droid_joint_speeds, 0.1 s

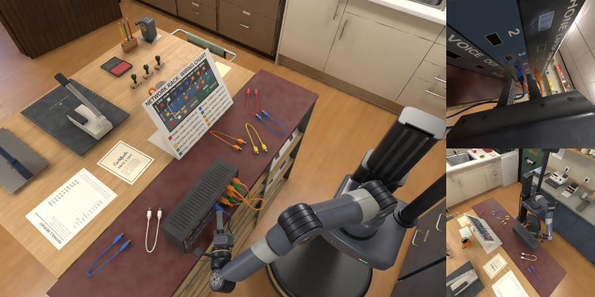R joints 30 72 59 105 -106 43, 376 -427 945, -79 -61 -1, 0 -1 100, 27. Torso joints 494. Base. Camera 735 -166 2005, -48 -33 -82, -57 82 0

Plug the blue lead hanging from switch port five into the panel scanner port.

[-0.15, -0.02, 0.09, 0.07, -0.09, 0.03, 0.76, 0.000, 0.000, 0.000, 0.00]
